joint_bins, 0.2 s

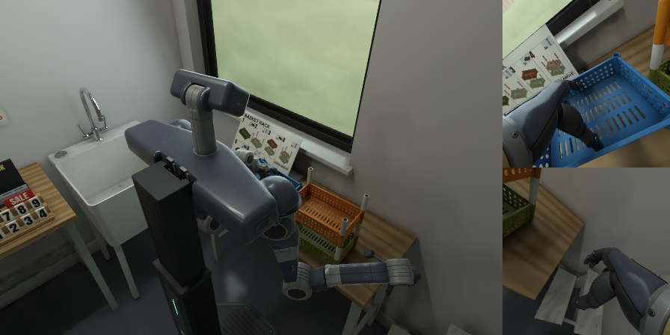R joints 51 18 4 91 29 -86 -51, 402 -481 132, 0 0 -100, 100 0 0, 76, tips 15 1 125, 24 92 126, 6 92 125, -10 40 66, -21 39 59. L joints -63 13 72 107 -1 -74 -8, 475 185 137, 1 -12 -99, -100 -6 -1, 96, tips 13 17 121, 23 -119 118, 5 -124 121, -10 -40 66, -21 -39 59. Torso joints 651. Base. Camera -365 -600 1138, 54 58 -62, 72 -70 -3

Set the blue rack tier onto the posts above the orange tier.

128 128 128 128 128 128 128 200 128 128 128 128 128 128 128 128 128 128 128 128 128 128 128 141 147 121 139 116 108 116 254 128 128 128 128 128 128 128 128 128 128 128 128 128 128 128 128 128 128 128
